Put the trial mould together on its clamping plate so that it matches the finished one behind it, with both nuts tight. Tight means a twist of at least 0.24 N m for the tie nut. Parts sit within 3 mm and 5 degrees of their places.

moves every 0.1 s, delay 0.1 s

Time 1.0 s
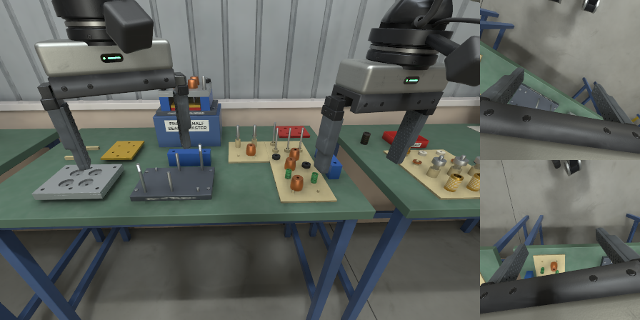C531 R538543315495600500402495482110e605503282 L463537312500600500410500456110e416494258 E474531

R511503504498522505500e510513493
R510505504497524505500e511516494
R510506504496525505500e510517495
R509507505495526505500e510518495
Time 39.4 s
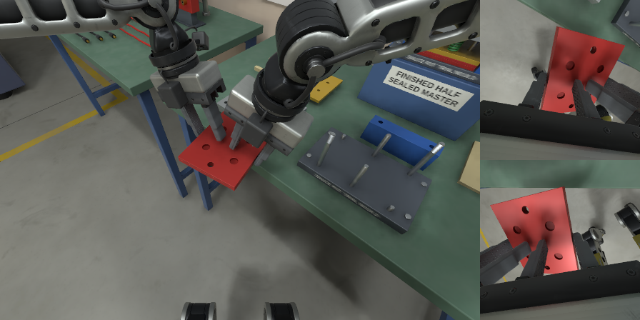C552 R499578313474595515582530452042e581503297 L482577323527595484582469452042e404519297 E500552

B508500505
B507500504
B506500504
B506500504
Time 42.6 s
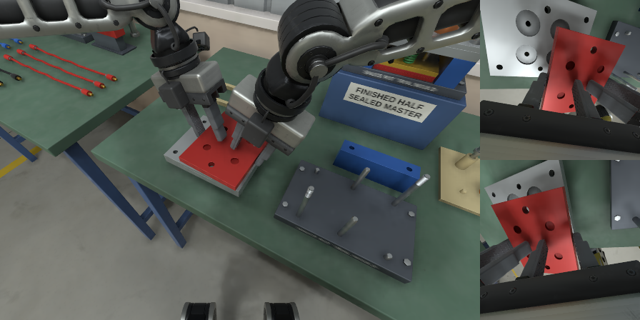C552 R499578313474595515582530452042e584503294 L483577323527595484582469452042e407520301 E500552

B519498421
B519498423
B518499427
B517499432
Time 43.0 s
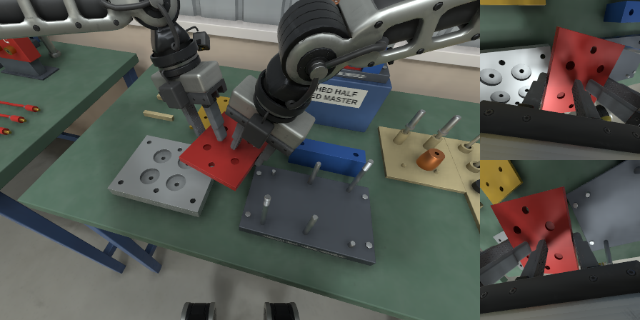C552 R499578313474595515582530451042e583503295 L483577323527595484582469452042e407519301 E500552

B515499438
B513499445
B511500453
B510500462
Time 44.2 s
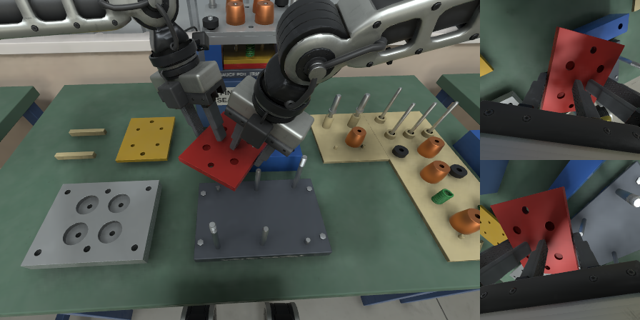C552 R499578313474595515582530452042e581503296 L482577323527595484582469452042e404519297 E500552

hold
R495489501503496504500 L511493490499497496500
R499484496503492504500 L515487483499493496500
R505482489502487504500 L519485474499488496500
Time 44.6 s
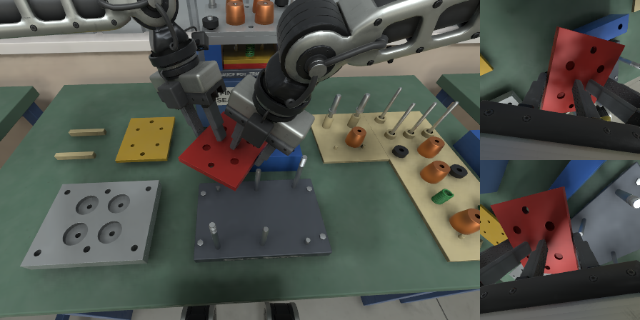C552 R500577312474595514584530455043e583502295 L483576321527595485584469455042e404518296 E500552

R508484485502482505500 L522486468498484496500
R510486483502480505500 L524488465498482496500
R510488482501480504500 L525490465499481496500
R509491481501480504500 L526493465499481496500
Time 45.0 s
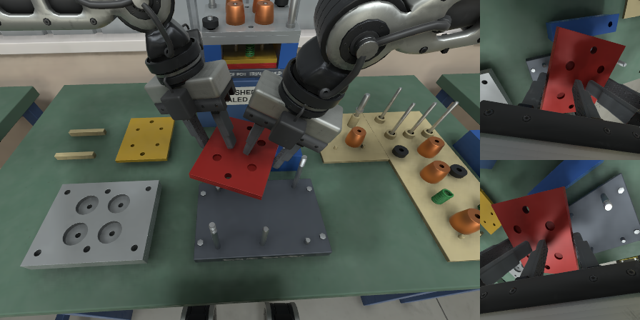C552 R507572305471595507593530477043e594504289 L488571310530595493592469477043e403512295 E500552

R508496481501480505500 L526496467499482495500
R505505483501483505500 L524505472500485495500
R501514487501487505500 L520514479500488495500
R496518493500493505500 L516517489
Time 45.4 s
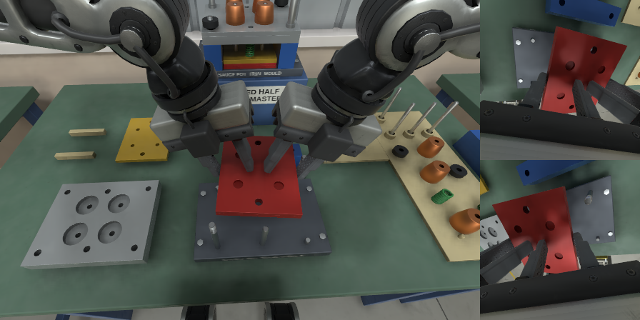C552 R514573297470595499595530502043e600508285 L495573297530595500595470501043e408508296 E500552

R493517497500497505500 L512516497
R491511499 L510510500e503505503
R490505499 L510504500501500495500
L510499500
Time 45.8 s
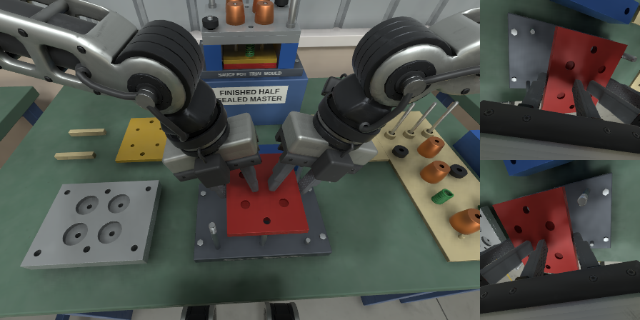C552 R515580296470595498595530505043e601512286 L496580295530595501595470505043e410510297 E500552

L510498501
hold
hold
R491499498501500505500 L510498500
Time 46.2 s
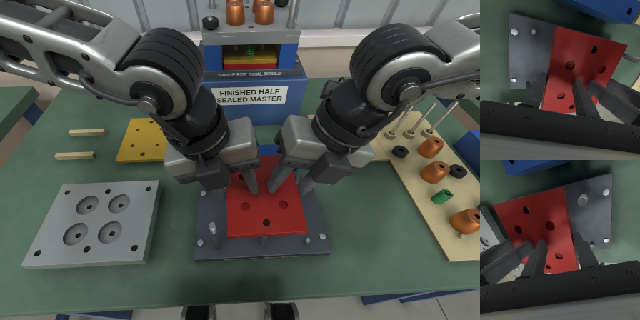C552 R515581296470595498595530505043e601512286 L496581295530595501595470505043e410510298 E500552

R491500497 L511499499502501495500
R491501497 L511500499
R491501498e501499500 L510499500
R491501499 L510499501
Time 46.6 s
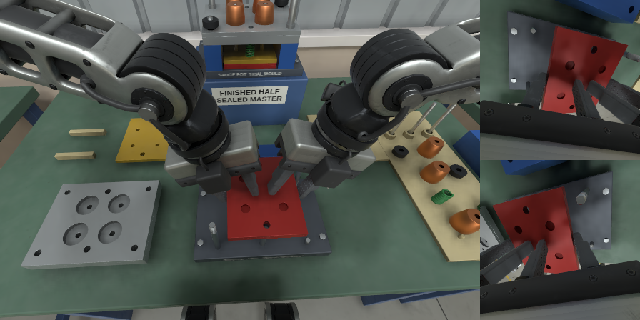C552 R515582295470595498595530505043e601512286 L496582294529596502595470505043e410510298 E500552

R491500500 L510500502
R491501500 L510501502
R491502499 L510501501
R491505499 L510504501
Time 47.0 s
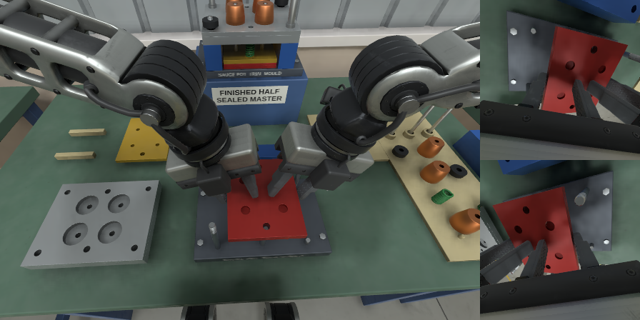C552 R515584295470595498595530505043e600512287 L496583294530595502595470505043e410511298 E500552

R491508499 L510508501
R491512500 L510512501
R491516500 L510515501
R491518499 L510517501
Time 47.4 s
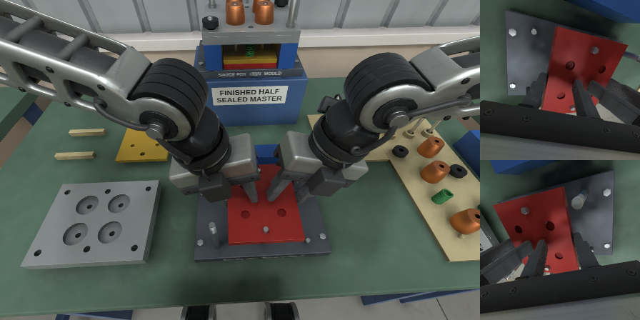C552 R515589295470595498595530505043e600515288 L496589294530595502595470505043e411515300 E500552

R491517499 L510517501
R491514499 L510513501
R491510499 L510509501
R491507499 L510506501
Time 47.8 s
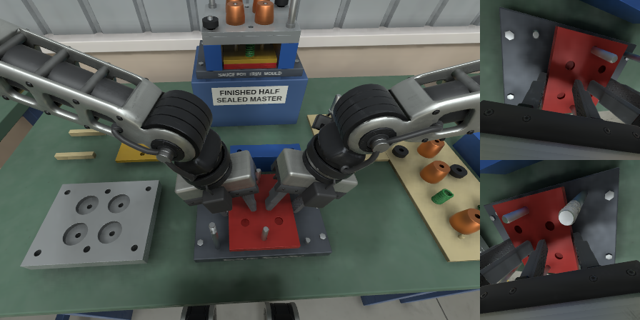C552 R515597295470595498595530505043e599519290 L496597294530595502595470505043e412519301 E500552

R491505499 L510504501e502505501
R491503499e498502502 L510502501e502503501
R491501499 L510501501e501504501
R491499500 Le501503501
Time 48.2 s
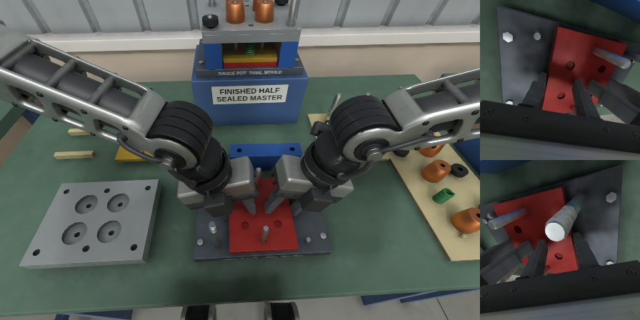C552 R515600295470595498595530505043e598520290 L496599294530595502595470505043e413520301 E500552

R491499499 L510499501
hold
hold
R494500500 L506499501
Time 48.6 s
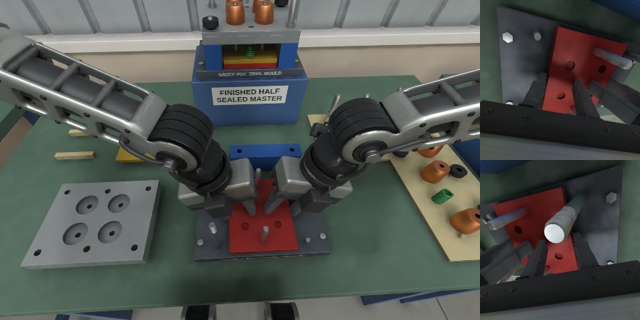C552 R515600295470595498595530505042e598520291 L496600294530595502595470505042e413520301 E500552

R498500500 L503499501
R502500500 L499499501
R504498500 L496497500
R504488500 L495487500
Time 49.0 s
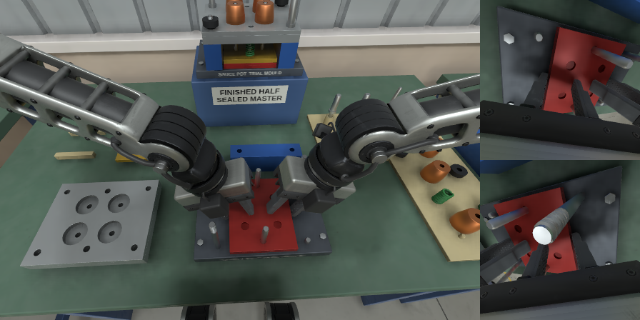C552 R516599295466594498594534505039e601521288 L495599294534594502594466504039e410521300 E500552

R503475501 L493476502500500500500
R507460504 L475471507500500503500
R514452509501500498489 L455470511499501506500e463477472
R529455518500500496500 L444470514499501508500
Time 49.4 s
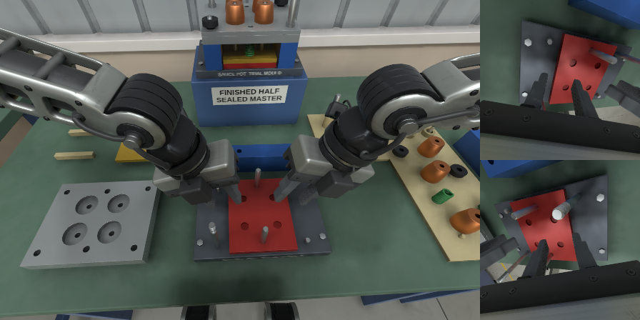C552 R520584297467594499594533506034e606514282 L484588297530595502595470504039e399513292 E500552

R543464526500500495500 L439471515499501509500
R551475532500500494500 L437473516499501509500
R555482534500500493500e513499479 L436474516500501509500
R557488535500500493500e509499484 L435476517500501509500
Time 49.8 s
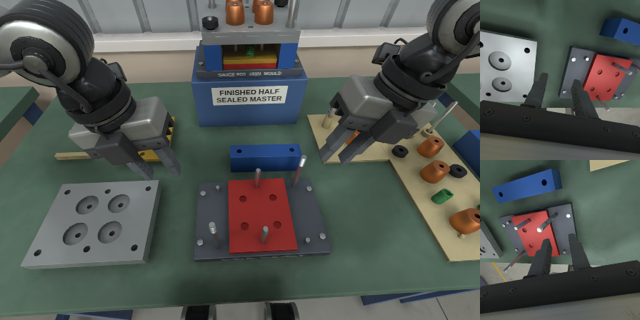C552 R541571310475597500597525506028e614512270 L457575304518598501598482503039e382511274 E500552

R558492535500500493500 L435477517499502510500
R558495536500500493500 L436479516499501510500
R559497537500501493500 L440482515499501509500
R559499536500501492500 L452489512499501507500e493502485
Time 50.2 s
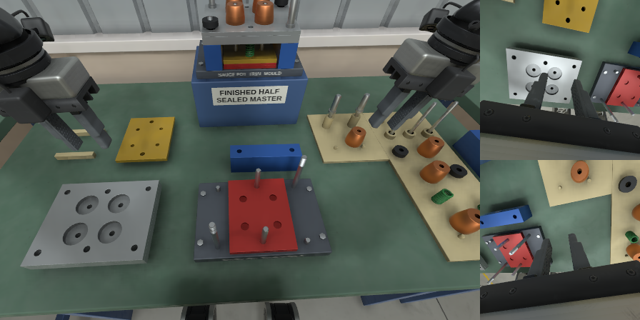C552 R565568326483599500598517505028e616514267 L430566310505600500600495501039e374513262 E500552

R559502536500500492500 L467496508500500506500
R559504536500500492500 L483499505500500504500
R558506535500500492500e490499516 L494500502
R554508533501500493500e488497518
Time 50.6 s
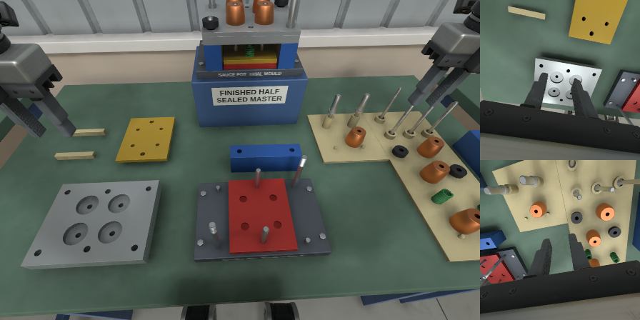C552 R590569341494600499600506505028e613514272 L421565313501600500600499500039e373514259 E500552

R547508529501500494500e488501517
R533508520500500495500
R520509512500501496500
R510506506
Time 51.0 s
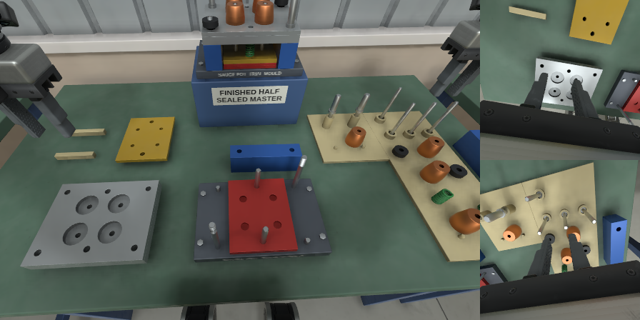C552 R605573350500600499600501505028e609515278 L421565312500600500600500500039e373514259 E500552

hold
hold
hold
R501510501500499500500
R502520503
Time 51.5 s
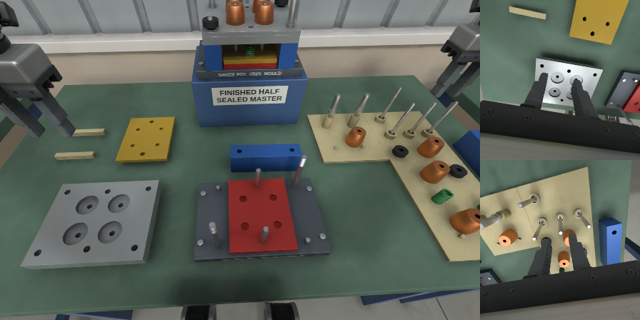C552 R606574351501600500600499505028e609516279 L421565313500600500600500500039e373514259 E500552

R501526502
R500527501
R500523500501500501500
R500516500
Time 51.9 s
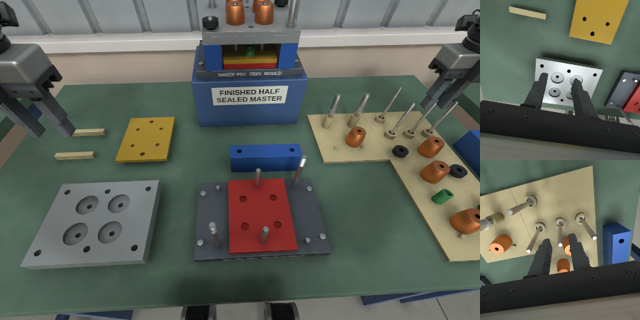C552 R606585351500600500600500506028e609520280 L421565313500600500600500500039e373514259 E500552

R500509500500500500500
R500504500500500499472
R500501500
hold
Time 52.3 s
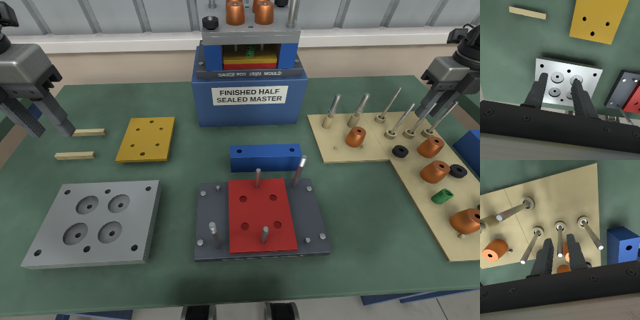C552 R606588351500600500600500506007e609521280 L421565313500600500600500500039e373514259 E500552

hold
R500498500
R500488500
R498477498
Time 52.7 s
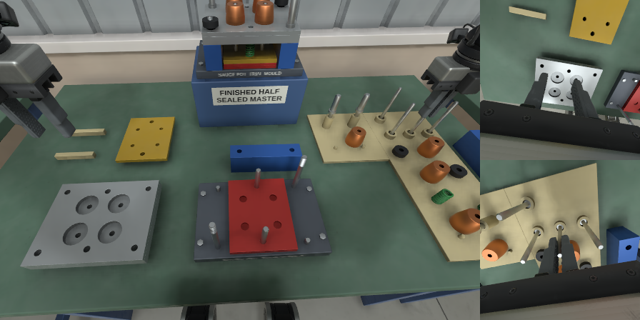C552 R606586351500600500600500506007e609520280 L421565312500600500600500500039e373514259 E500552

R485472490 L500500500
R470473480
R457481471
R449491465e509491483
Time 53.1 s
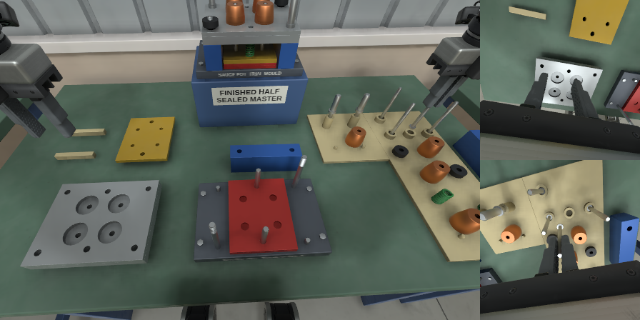C552 R595576344501600501600499506007e613516274 L421565313500600500600500500039e373514259 E500552

R446496463e506491487
R445498462499500501500
R445499462
R445500463
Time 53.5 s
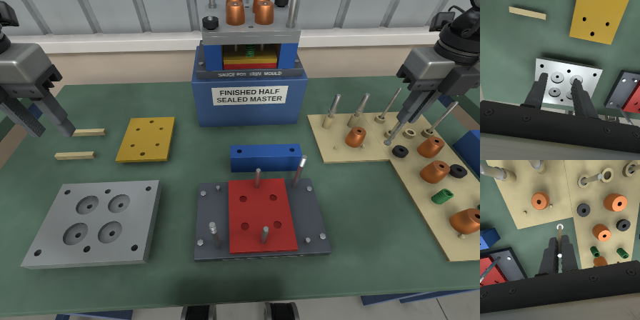C552 R571574327501600501600499506007e614513270 L421565313500600500600500500039e373514259 E500552

R444501463
R444502462
R445503462e483487519
R445503463e476484524
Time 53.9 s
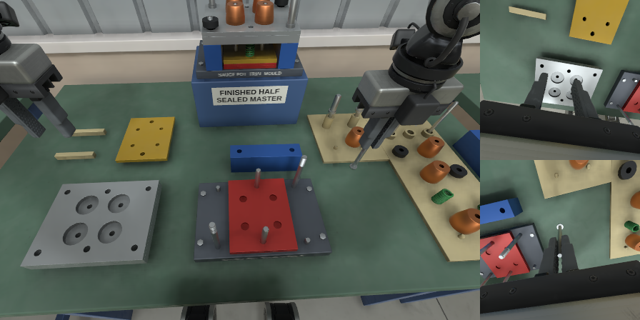C552 R547575311501600501600499506007e609509276 L421565313500600500600500500039e373514259 E500552

R444503462e468484529
R445504462e462485531
R448506465e457487531
R452508468e454491529
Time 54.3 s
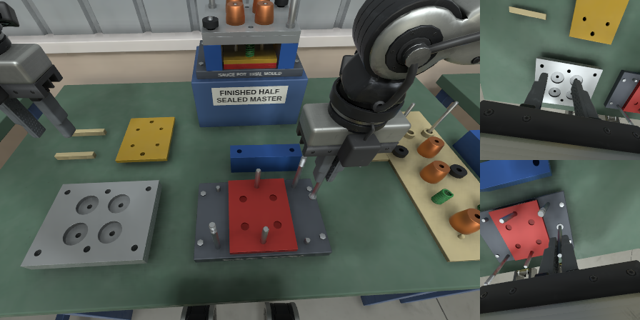C552 R524576295501600501600499506007e593502289 L421565313500600500600500500039e373514259 E500552

R465509476e463496521
R479509485
R490507493
R496505498
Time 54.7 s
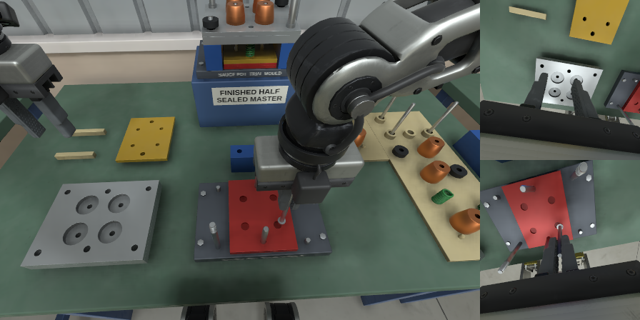C552 R514580288500600500600500506007e581501295 L421565313500600500600500500039e373514259 E500552

R499503500
hold
hold
R499501501
R499502501
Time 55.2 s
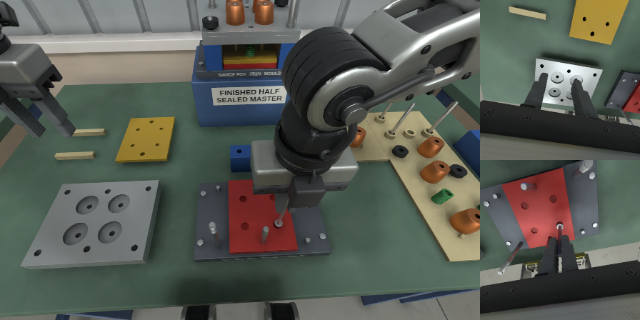C552 R513581288500600500600500506007e581502296 L421565313500600500600500500039e373514259 E500552

R500502501
R500502500
R500502500
R500502500
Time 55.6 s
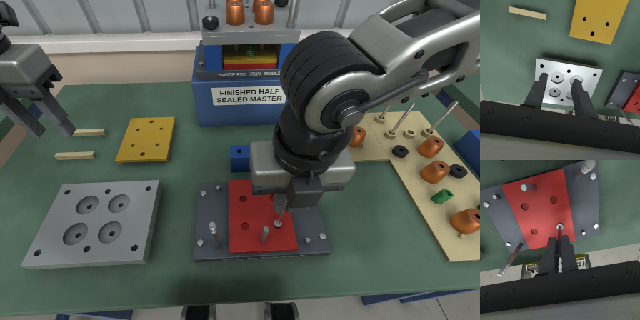C552 R513582288500600500600500506007e581502296 L421565313500600500600500500039e373514259 E500552

R500502500
R500503500
R500503500
R500503500
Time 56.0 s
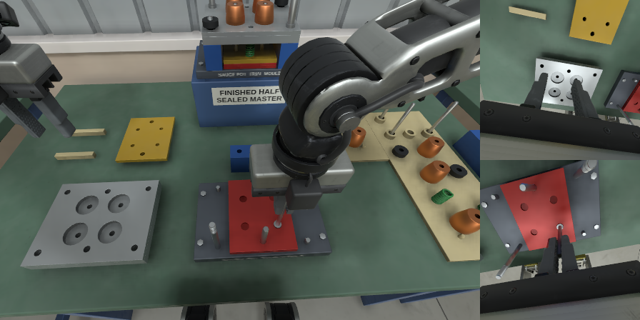C552 R513583288500600500600500506007e580503296 L421565313500600500600500500039e373514259 E500552

R500503500
hold
hold
R500501500500500500517
hold
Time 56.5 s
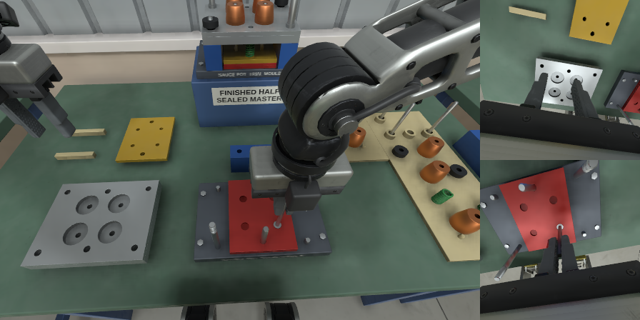C552 R513584288500600500600500506008e580503297 L421565313500600500600500500039e373514259 E500552

hold
hold
R500493500
R500482500
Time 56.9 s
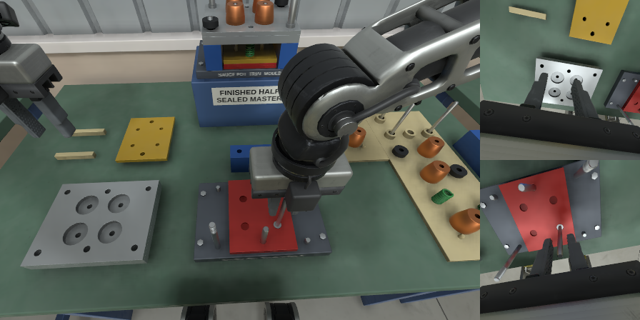C552 R513584288500600500600500506024e580503296 L421565313500600500600500500039e373514259 E500552

R503473502
R508469505
R522474513500500500504
R541485525
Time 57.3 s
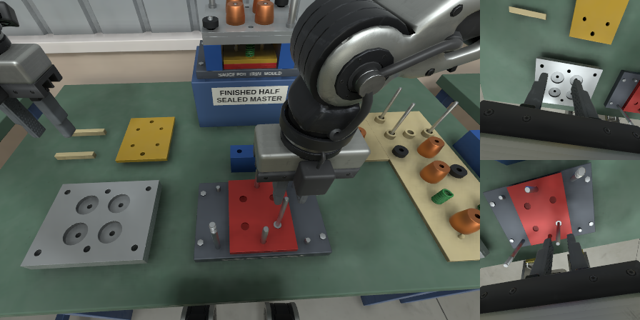C552 R516572290500600500600500506025e588499290 L421565313500600500600500500039e373514259 E500552

R554494533e550514468
R558498535e545517466
R559499535e537518468
R559500535e530516470
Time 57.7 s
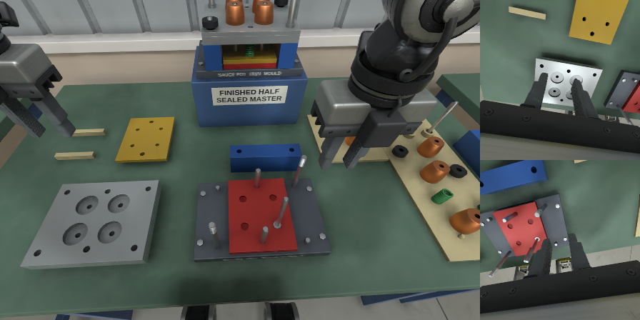C552 R539569304499600500600501506028e608506276 L421565313500600500600500500039e373513259 E500552

R559501535
R558501536
R559501536
R559502536
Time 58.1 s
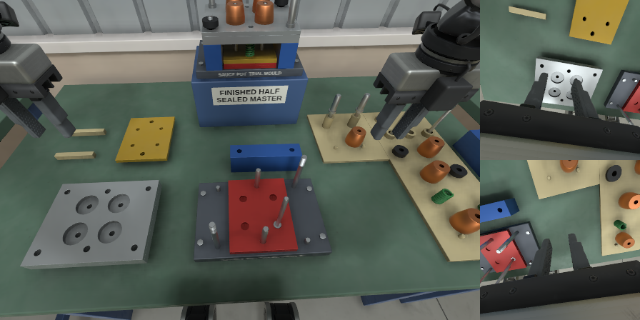C552 R565569319499600500600501506028e616513267 L421565313500600500600500500039e373514259 E500552

R559503536
R558503536
R558503536e495500509
R558504537e491498515
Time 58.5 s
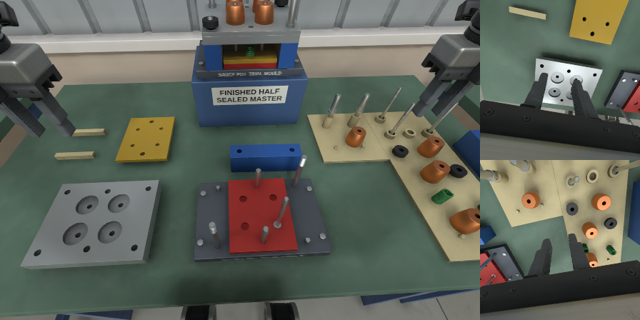C552 R590570335499600500600501506028e616515268 L421565313500600500600500500039e373514259 E500552

R556505535
R552507532
R541507526
R526506518
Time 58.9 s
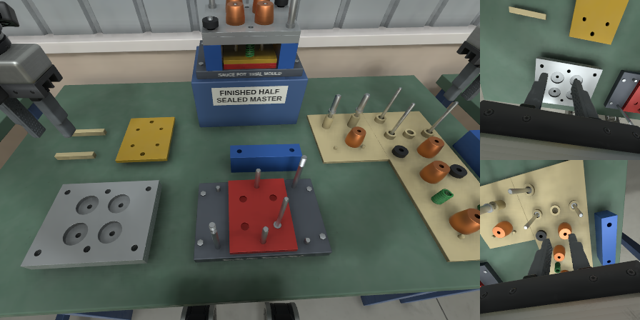C552 R614572348499600500600501505028e610517278 L421565313500600500600500500039e373514259 E500552

R513505510
R504503505
hold
hold
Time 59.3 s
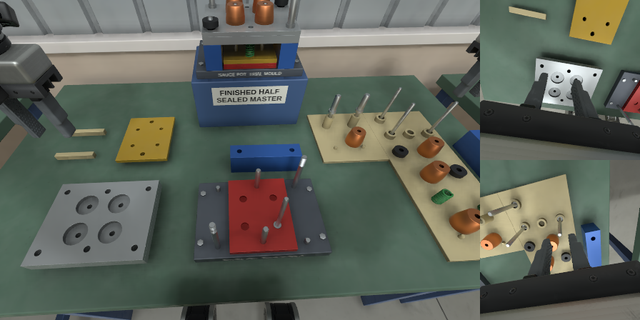C552 R619574352500600500600500506028e608518281 L421565313500600500600500500039e373514259 E500552

hold
hold
R500509501
R500518501
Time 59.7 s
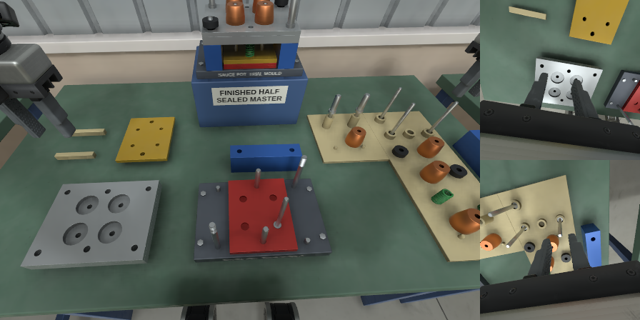C552 R619574352500600500600500506028e608518281 L421565313500600500600500500039e373514259 E500552

R500525501
R500526500
R500521500
R500515500
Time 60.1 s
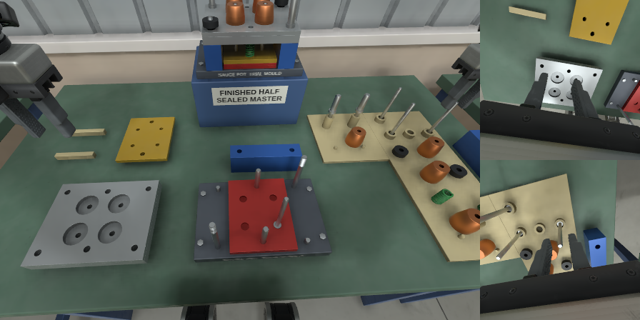C552 R619585352500600500600500506028e608522281 L421565313500600500600500500039e373514259 E500552

R500508500
R500503500500500500472
R500501500
hold
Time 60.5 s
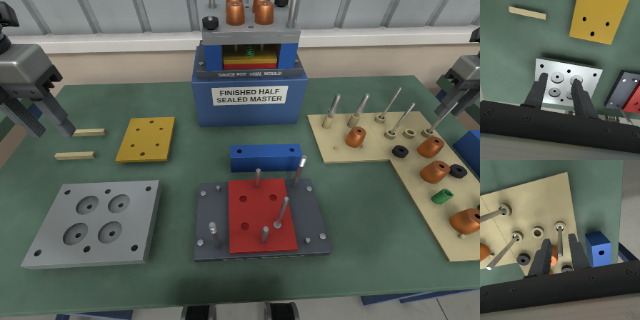C552 R619588352500600500600500506009e608523281 L421565313500600500600500500039e373514259 E500552

hold
R500498500
R500488500
R498477499
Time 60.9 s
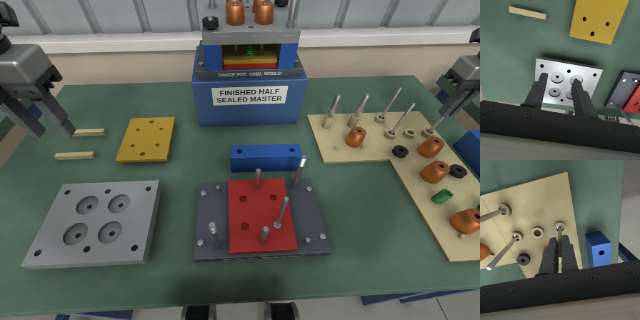C552 R619587352500600500600500506007e608523281 L421565313500600500600500500039e373514259 E500552

R485470492
R470469484
R457475476e513483478
R447483471
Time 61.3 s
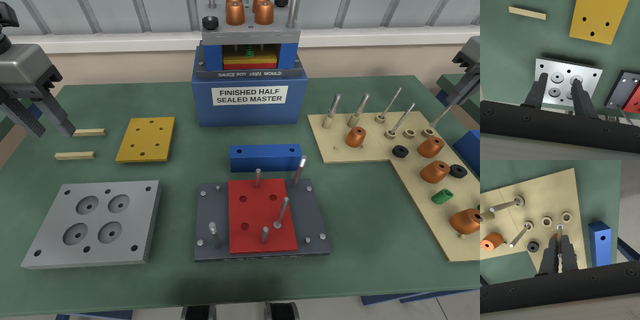C552 R610575348501600501600499506007e613516274 L421565313500600500600500500039e373514259 E500552

R443489469
R442491469
R441492469
R441493469
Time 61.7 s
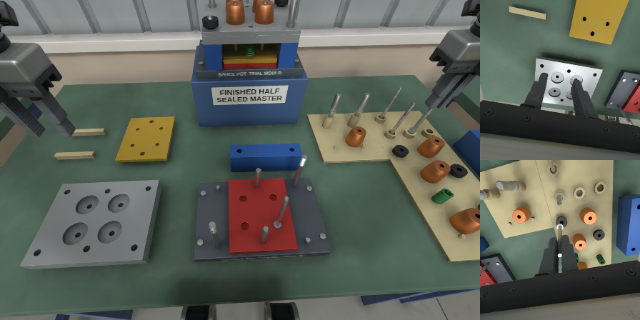C552 R585570334501600501600499506007e615513268 L421565313500600500600500500039e373514259 E500552

R441494469
R441496468e491488510
R441497468e487485514
R441497469e482485519
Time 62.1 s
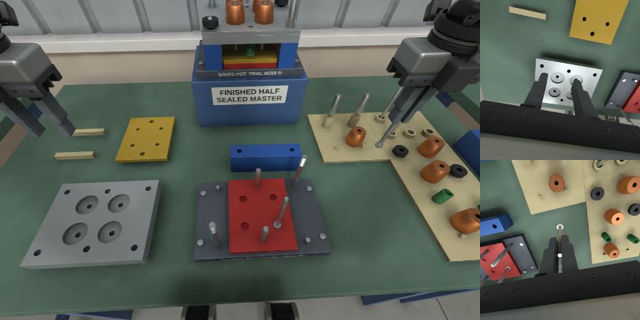C552 R560567321501600501600499506007e612509272 L421565313500600500600500500039e373514259 E500552

R441499469e476485524
R441500469e471482526
R440501468
R440503468
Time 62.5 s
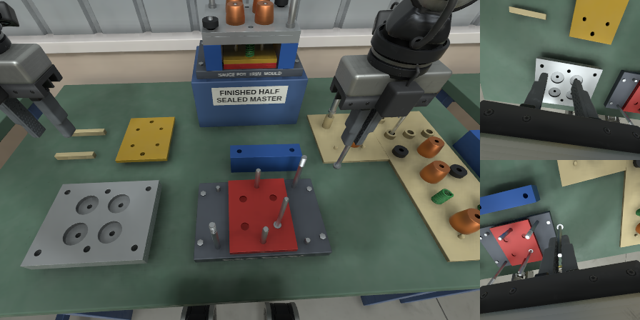C552 R535567307501600501600499506007e599501283 L421565313500600500600500500039e373514259 E500552

R441507469
R442510469
R446516471
R452521475e446498520
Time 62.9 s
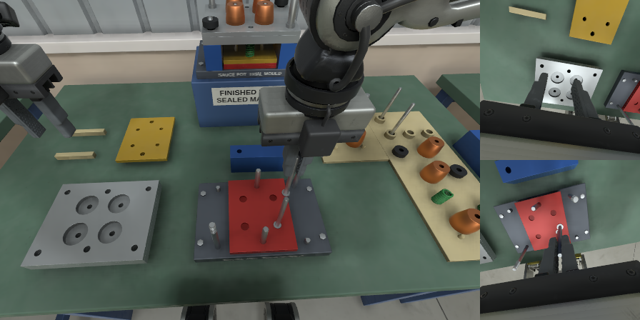C552 R510570294501600501600499506007e576497296 L421565313500600500600500500039e373514259 E500552

R468523483
R485521491
R495514497
R498508499
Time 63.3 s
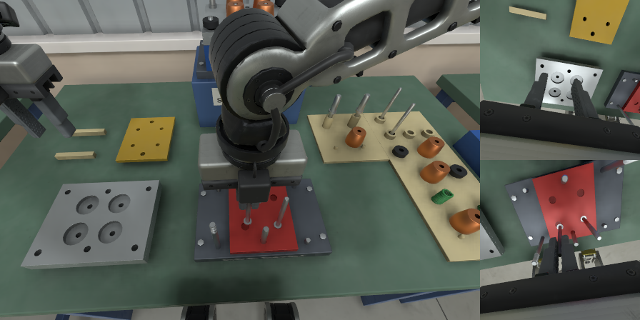C552 R499579287500600500600500506007e565499300 L421565313500600500600500500039e373514259 E500552

hold
hold
hold
R499500501
R499501501
